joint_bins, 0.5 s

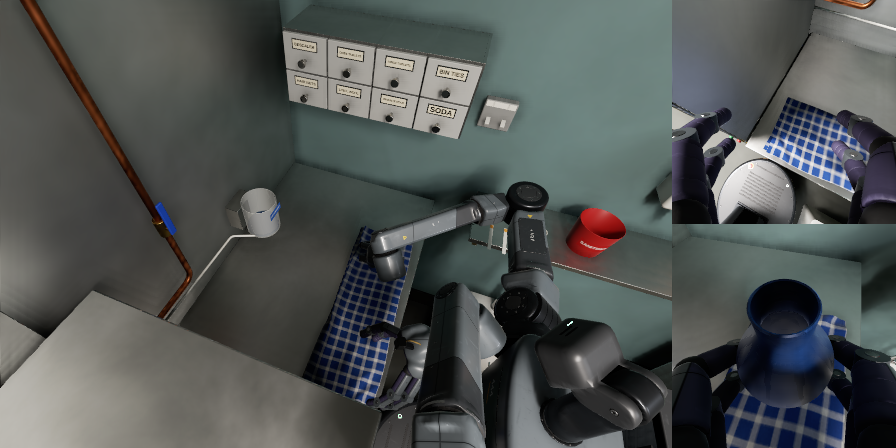R joints 40 93 -46 132 -135 101 20, 457 -484 83, 22 -67 -71, -95 -31 0, 57, tips 22 -38 174, 22 39 176, -22 47 176, -22 -43 176. L joints 152 9 -104 125 -71 84 38, 357 -36 249, 61 27 -74, 41 -91 1, 134, tips 23 77 176, 22 -77 176, -22 -76 176, -22 77 176. Torso joints 643. Camera 364 235 1078, 22 -60 -77, -93 -36 1

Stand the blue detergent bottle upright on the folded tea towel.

128 128 128 128 128 128 128 111 128 118 129 128 146 131 128 147 130 128 107 132 128 128 128 128 128 128 128 226 128 128 128 128 128 128 128 128 128 128 128 128 128
